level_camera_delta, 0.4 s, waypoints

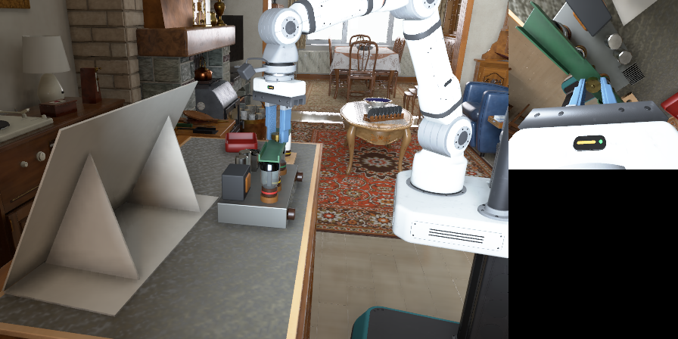R 52 243 878, 0 100 0, -69 0 72, 27. Camera 1333, 0 34 94, 100 0 0

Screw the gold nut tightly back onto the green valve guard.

R500500500500440500512
